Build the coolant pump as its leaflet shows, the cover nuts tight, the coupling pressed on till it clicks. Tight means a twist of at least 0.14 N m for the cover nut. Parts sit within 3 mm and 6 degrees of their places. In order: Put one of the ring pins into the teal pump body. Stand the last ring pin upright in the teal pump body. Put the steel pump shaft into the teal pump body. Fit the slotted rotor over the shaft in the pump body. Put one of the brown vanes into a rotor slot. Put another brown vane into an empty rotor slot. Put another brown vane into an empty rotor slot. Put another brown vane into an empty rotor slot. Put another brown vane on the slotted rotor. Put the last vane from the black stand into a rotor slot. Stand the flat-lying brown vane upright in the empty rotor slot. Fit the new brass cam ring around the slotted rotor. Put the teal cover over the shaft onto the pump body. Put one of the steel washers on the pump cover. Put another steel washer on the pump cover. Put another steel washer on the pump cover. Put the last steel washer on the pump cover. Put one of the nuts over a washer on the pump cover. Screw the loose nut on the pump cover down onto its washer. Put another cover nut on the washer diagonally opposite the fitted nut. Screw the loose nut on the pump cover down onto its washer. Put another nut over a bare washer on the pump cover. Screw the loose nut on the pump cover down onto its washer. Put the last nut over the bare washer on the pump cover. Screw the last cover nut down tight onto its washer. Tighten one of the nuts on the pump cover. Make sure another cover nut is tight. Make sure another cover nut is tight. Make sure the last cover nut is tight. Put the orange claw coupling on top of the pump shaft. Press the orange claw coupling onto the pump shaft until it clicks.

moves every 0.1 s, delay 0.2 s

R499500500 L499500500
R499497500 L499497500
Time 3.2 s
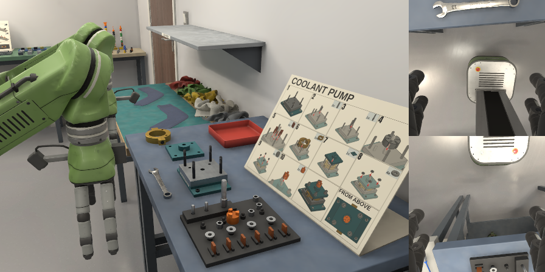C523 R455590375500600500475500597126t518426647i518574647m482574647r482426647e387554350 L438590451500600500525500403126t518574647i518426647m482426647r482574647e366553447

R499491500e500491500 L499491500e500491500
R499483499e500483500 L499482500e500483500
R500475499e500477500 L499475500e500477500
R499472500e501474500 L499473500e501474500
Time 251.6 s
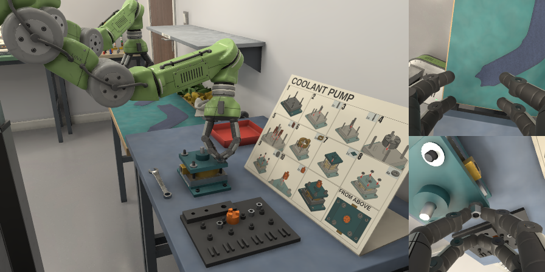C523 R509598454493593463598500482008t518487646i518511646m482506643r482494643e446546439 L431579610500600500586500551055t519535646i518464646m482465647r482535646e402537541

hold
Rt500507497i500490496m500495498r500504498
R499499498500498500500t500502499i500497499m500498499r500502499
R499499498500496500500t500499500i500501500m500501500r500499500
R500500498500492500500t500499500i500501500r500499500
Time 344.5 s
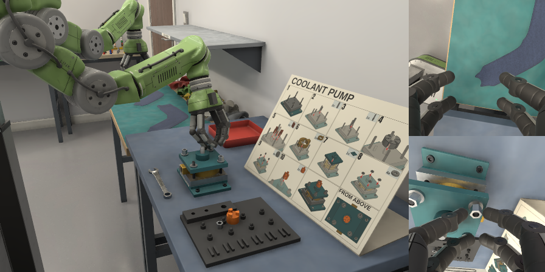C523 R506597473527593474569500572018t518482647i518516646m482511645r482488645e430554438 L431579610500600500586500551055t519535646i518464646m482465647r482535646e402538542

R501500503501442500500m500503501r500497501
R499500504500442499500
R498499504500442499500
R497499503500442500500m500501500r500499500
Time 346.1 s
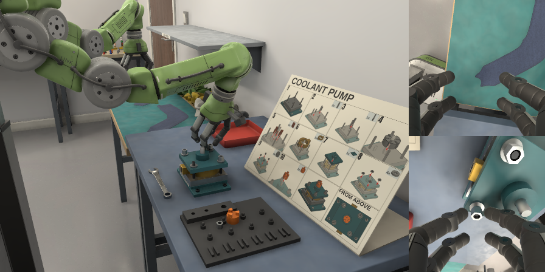C523 R500598478468593520447500415019t518482647i518517647m482518647r482482647e451540435 L431579610500600500586500551055t519535646i518464646m482465647r482535646e402539542

R499499494500441499500
R500499494500441499500
R500499495500445500500
R500499496500465500500e498485512 Le501501501
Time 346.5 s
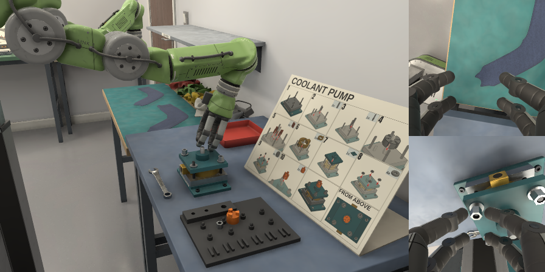C523 R500598475464593490528500404019t518482647i518517647m482518647r482482647e455528445 L431579610500600500586500551055t519535646i518464646m482465647r482535646e402539542

R500498498500486500500
R499499498
hold
hold
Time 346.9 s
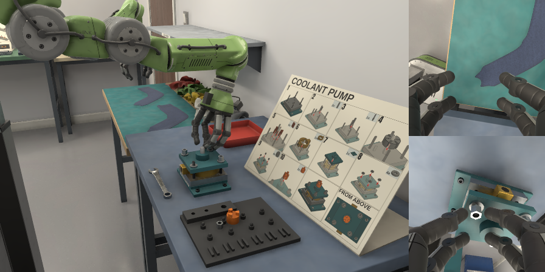C523 R501597474471593476565500424019t518482647i518517647m482518647r482482647e455524447 L431579610500600500586500551055t519535646i518464646m482465647r482535646e402539542

R499499499500501500500t500503500i500497500m500497500r500503500
R499499499500503500500t500506500i500494500m500495500r500505500
R499499500500508500500m500495500
R498499500500515499500t500502499i500498499m500498499r500502499
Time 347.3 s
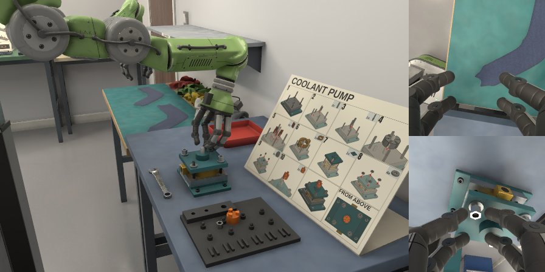C523 R501597473471593476564500423017t518483647i518516647m482517647r482483647e455524447 L431579610500600500586500551055t519535646i518464646m482465647r482535646e402539542

R498500500500525499500t500505497i500492496m500492497r500507497
R498500501500535500500t500510495i500485493m500486494r500513494
R499499502501546500500t500514494i500480491m500482492r500518492
R499499503501554500500t500517492i500477488m500481490r500519490
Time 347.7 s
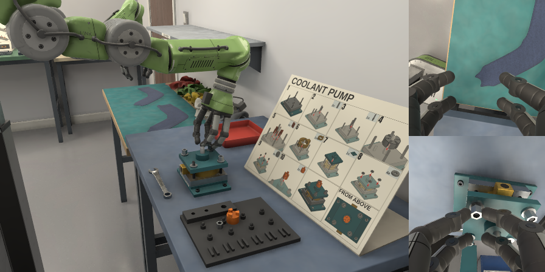C523 R500598474466593484541499409010t518487646i518512646m482510645r482489645e456527445 L431579610500600500586500551055t519535646i518464646m482465647r482535646e402539542

R500499503500557500500i500478489m500485492r500516492
R501499503500558500500m500485492
R502499503500558500500t501515493i500479490m500486493r500514493
R502499503501558500500t501514494i500480491m500487493r500513494
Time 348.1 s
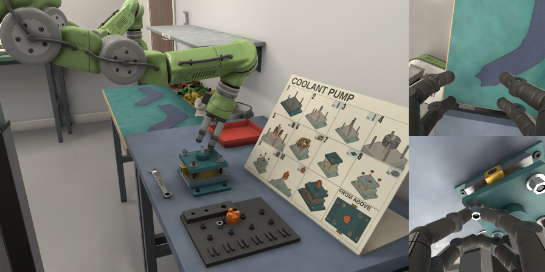C523 R500598477465593512466499406007t518488646i518511645m482505643r482495643e451538436 L431579610500600500586500551055t519535646i518464646m482465647r482535646e402539542

R503499502501558499500m500488494r500512494
R504499501500558500500t500513494i500481491
R504499500500559500500t500512495m500489495r500511495
R505499499500559500500t500511495i500482492m500490495r500510495
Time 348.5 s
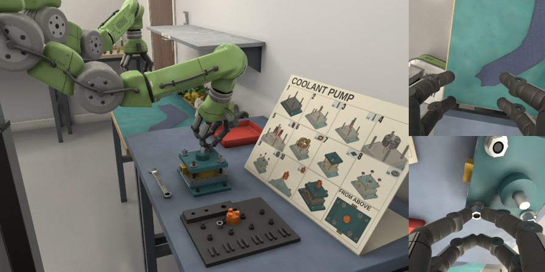C523 R502598479486593534408500462008t519488646i518512646m482505643r482494643e438550428 L431579610500600500586500551055t519535646i518464646m482465647r482535646e402539542

R504500498501559500500i500483493m500491496r500509496
R504500497501558500500t500510496i500484493
R504500496500558500500m500492496r500508497
R503500495500558500500t500509496i500485493r500507497
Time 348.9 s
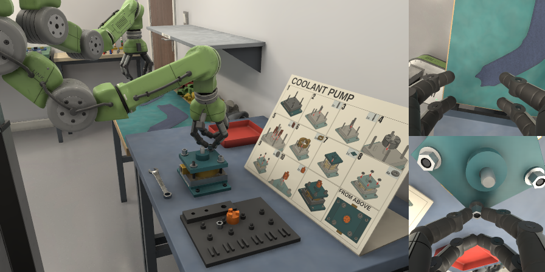C523 R505598479516593534410500543008t519488646i518512646m482505644r482494643e425556425 L431579610500600500586500551055t519535646i518464646m482465647r482535646e402539542

R503500495500559500500i500485494m500493497
R502500494500558500500t500508497i500486494m500494497r500506497
R501500494500558500500
R500500494500558500500
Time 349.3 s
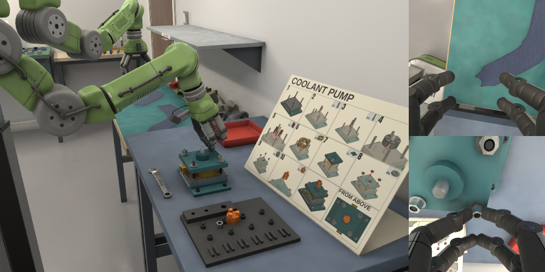C523 R507598477536593510471500596008t519488646i518512646m482506644r482494644e423557428 L431579610500600500586500551055t519535646i518464646m482465647r482535646e402539542

R498500494500559500500r500505498
R497500494500559500500t500508497i500487495m500495498
R497500495500559500500
R496500495500558500500i500488495
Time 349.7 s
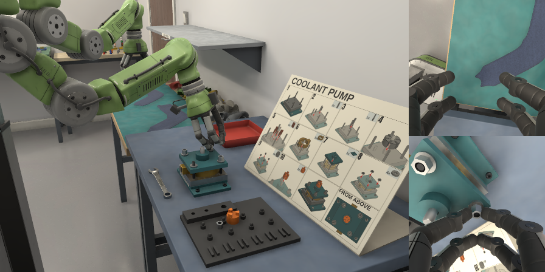C523 R506598474532593481552500586008t519488646i518512646m482506644r482494644e430553438 L431579610500600500586500551055t519535646i518464646m482465647r482535646e402539542

R495500496500558501500t500508497r500504498
R495500497500555501500i500490496m500496498
R497499497500536501500
R498499498500515500500t500508497i501491497r500503499
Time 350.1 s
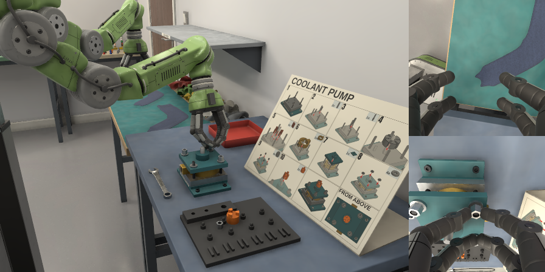C523 R504598472508593463598500520008t519487647i518511646m482506644r482494644e442545446 L431579610500600500586500551055t519535646i518464646m482465647r482535646e402539542

hold
Rm500497499
R499500498t500506497i500493497r500503499
R499500498501499501500t500502499i500497499m500499500r500501500
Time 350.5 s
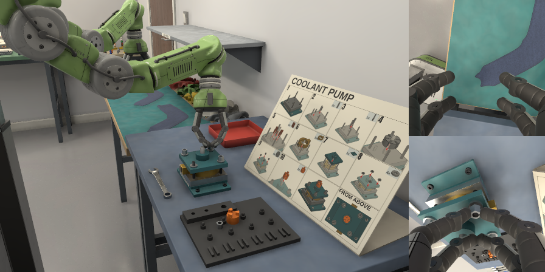C523 R503598472500592462600499498009t519487647i518511646m482506644r482493644e443544447 L431579610500600500586500551055t519535646i518464646m482465647r482535646e402539542

R500500498501497501500t500499500i500500499m500501500r500499500
R500500498500493500500t500498500i500501500m500501500r500499500
R500500498500487500500t500498500i500502500m500502500r500498500
R500499499500476500500t500498500i500503500m500503500r500497500
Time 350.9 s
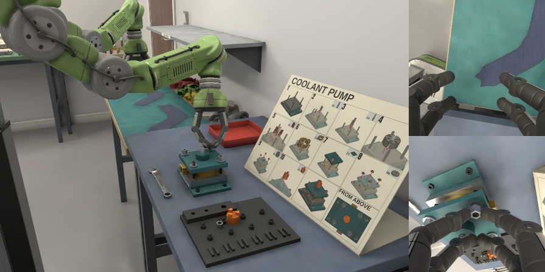C523 R504598472500593463600500501011t519485647i518512646m482507644r482492644e443544447 L431579610500600500586500551055t519535646i518464646m482465647r482535646e402539542

R501499500500466500500t500497500i500504500m500504500r500496500
R502500501500455500500t500498500m500505501r500496501
R503500502500447500500i500503501m500506502r500495502
R503500502500442500500m500506502r500495502
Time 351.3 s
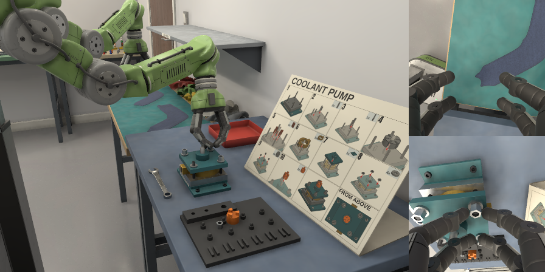C523 R505598472514593465592500539017t519482647i518515646m482510644r482489644e436549443 L431579610500600500586500551055t519535646i518464646m482465647r482535646e402539542

R502499502500442500500r500495501
R501499503500442500500i500501500r500497501
R500500504501443500500
R499500504501442500500
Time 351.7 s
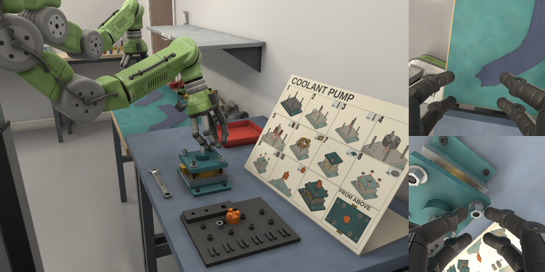C523 R507598474535593487534501594019t519482647i518517647m482516646r482484646e426555433 L431579610500600500586500551055t519535646i518464646m482465647r482535646e402539542

R498500504501442499500m500501500r500499500 L499499499
R497499503500442499500
R497499502500442500500
R496499502500442500500
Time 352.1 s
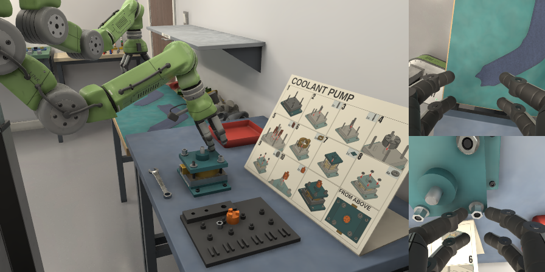C523 R507598478533593517453500588020t519482647i518518647m482517646r482483647e422557426 L431579610500600500586500551055t519535646i518464646m482465647r482535646e402539542

R495500502501442500500
R494500500501442500500
R495499499500442500500
R495499498500442500500
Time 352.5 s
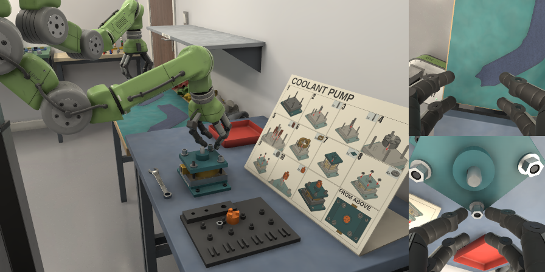C523 R504598479509593536403500525020t519482647i518518647m482518646r482482646e431554426 L431579610500600500586500551055t519535646i518464646m482465647r482535646e402539542

R495499498500441500500
R494499497500441500500
R495498496500441499500
R496498495500442499500
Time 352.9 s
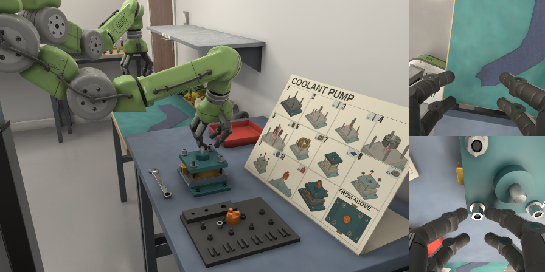C523 R502598479479593531416500445020t519482647i518518647m482518646r482482646e445545431 L431579610500600500586500551055t519535646i518464646m482465647r482535646e402539542

R497499494500442500500
R498499494500442500500
R499499494500441500500
R500499494500441499500
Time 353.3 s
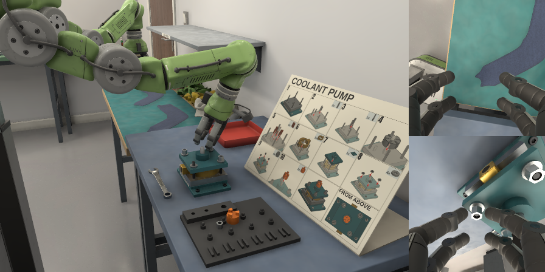C523 R500598476463593506484500401020t519482647i518518647m482518646r482482646e454533440 L431579610500600500586500551055t519535646i518464646m482465647r482535646e402539542

R500499494500446499500
R500499496500465500500
hold
R500499498500498500500
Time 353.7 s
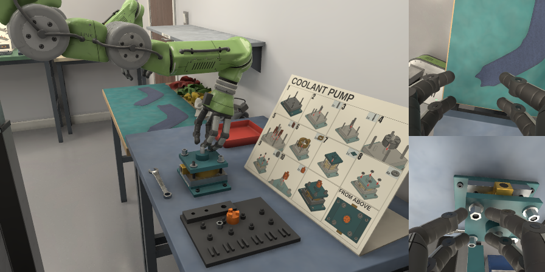C523 R501598474470593478559500419020t519482647i518518647m482518646r482482646e455526447 L431579610500600500586500551055t519535646i518464646m482465647r482535646e402539542

hold
Rt500504500i500497500m500498500r500503500
R498499499500501500500t500506500i500495500m500496500r500505500
R498499499500503500500i500495500m500496500
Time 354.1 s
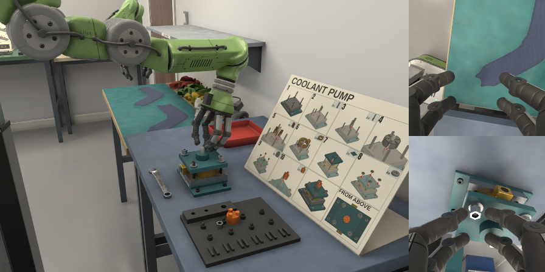C523 R501598473471593476563500422020t519482647i518518647m482518646r482482646e455525447 L431579610500600500586500551055t519535646i518464646m482465647r482535646e402539542

R498499500500508500500t500501500i500496500m500495500r500504500
R499499500500515500500t500504499i500496499m500497499r500503499
R499500500500525499500t500508496i500491496m500492496r500508496
R498500501500535499500t500511495i500486493m500488494r500513494
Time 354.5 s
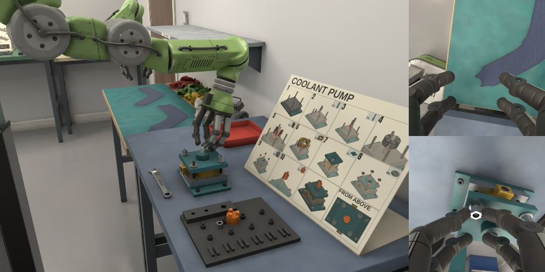C523 R500598474469593479557500418012t519486647i518514647m482513646r482487647e456526447 L431579610500600500586500551055t519535646i518464646m482465647r482535646e402539542

R498500502500545500500i500488494m500490495r500510495
R499499502501554500500t500511495i500486493m500492496r500508496
R500499503501557500500t500512495i500485493m500492496r500509496
R500499503500558500500i500484493m500491496
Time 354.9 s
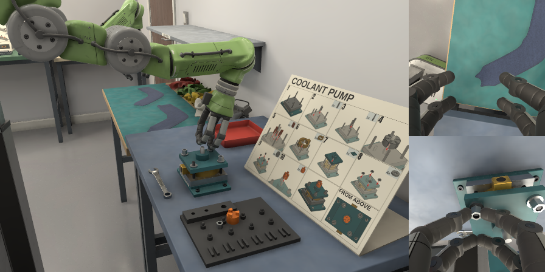C523 R500598476463593497505499400008t518488646i518512646m482506643r482494643e454533440 L431579610500600500586500551055t519535646i518464646m482465647r482535646e402539542

R501499502500558500500t500514494i500482492m500489495r500511495
R502499502500558500500
R503499502501558500500i500483493m500490496r500510496
R504499501501558499500
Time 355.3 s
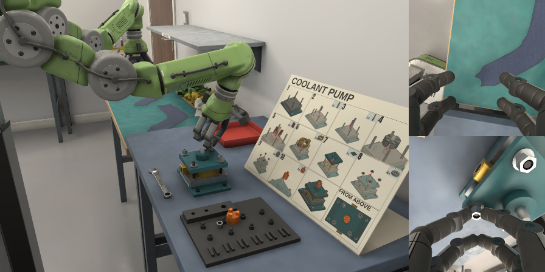C523 R501598478473593526430500429008t518488646i518512646m482506643r482495643e445546431 L431579610500600500586500551055t519535646i518464646m482465647r482535646e402539542

R504499500500559500500t500512495i500484493m500491496r500509496
R504500499500558500500t500510496i500485494m500493497r500507497
R504500498501558500500t500509496i500486494m500494497r500506497
R504500497501558500500t500508496i500487495m500495498r500505498
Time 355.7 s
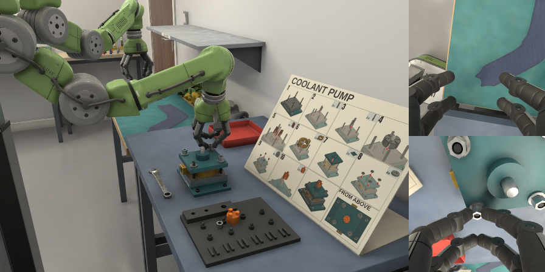C523 R503598479501593537400500504008t518489646i518512646m482506643r482495643e431554426 L431579610500600500586500551055t519535646i518464646m482465647r482535646e402539542

R504500496500558500500t500507497i500488496m500496499r500504499
R503500496500559500500i500489496m500497499r500503499
R502500495500559500500
R502500494500558500500t500506497
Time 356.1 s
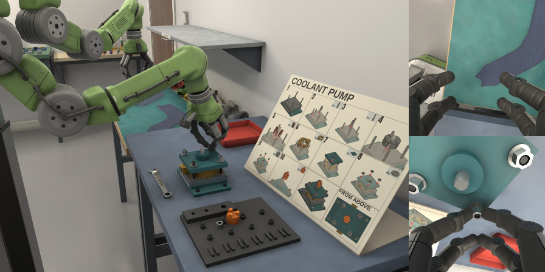C523 R506598478528593524435500576008t518489646i518513647m482507644r482494644e422557426 L431579610500600500586500551055t519535646i518464646m482465647r482535646e402539542

R501500494500558500500t500506498i499490496m500497499r500502499
R500500494500559500500i499490496m500498499
R499500494500558500500i499490496
R498500494500558500500
